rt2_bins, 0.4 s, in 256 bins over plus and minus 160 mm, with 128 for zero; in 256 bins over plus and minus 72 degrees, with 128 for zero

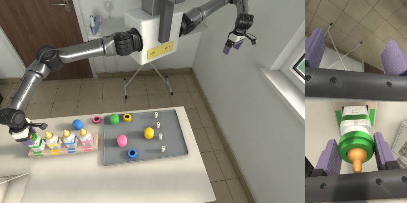R 123 -840 138, 0 -1 -100, 94 -35 0, 54. L 355 346 369, 0 0 -100, 0 -100 0, 94. Base. Camera 806 -635 940, -50 42 -76, 59 80 5

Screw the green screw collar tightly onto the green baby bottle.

0 129 127 128 129 128 39 125 128 128 128 128 128 128 0 128 128 128
